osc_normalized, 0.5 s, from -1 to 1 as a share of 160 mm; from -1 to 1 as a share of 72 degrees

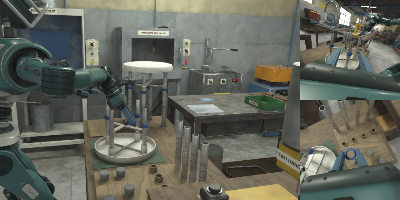R 374 -407 264, 44 -29 -85, -54 -84 0, 34. L 458 143 250, 12 -99 0, -99 -12 0, 56. Base. Camera -176 -1268 607, 58 78 -25, 81 -59 2

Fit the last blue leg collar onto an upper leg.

[0.105, 0.568, 0.146, 0.005, 0.001, 0.196, 1.00, 0.000, 0.000, 0.000, 0.000, 0.000, 0.000, -0.01, 0.000, 0.000, 0.000]
